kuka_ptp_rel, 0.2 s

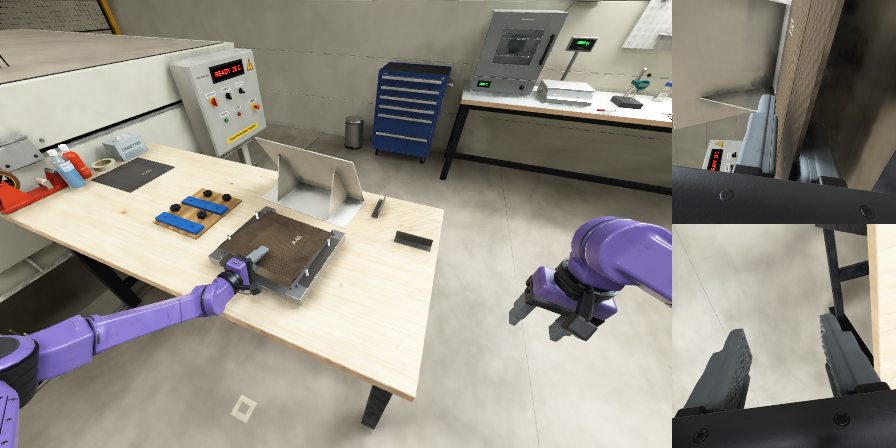R joints 75 103 116 132 -41 -117 100, 339 -389 215, 1 0 -100, 50 87 1, 56. L joints 74 50 68 85 112 -32 -101, 673 193 71, 86 -49 -15, -13 8 -99, 16. Torso joints 808. Base. Camera 134 -5 670, 74 -4 -67, -6 -100 0

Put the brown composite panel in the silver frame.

R: PTP_REL {A1 -0.03, A2 -0.11, A3 -0.01, A4 -0.11, A5 -0.03, A6 -0.02, A7 0.01}
L: PTP_REL {A1 0.03, A2 -0.10, A3 0.00, A4 -0.14, A5 -0.06, A6 0.12, A7 0.13}
L: GRIP(21.4)
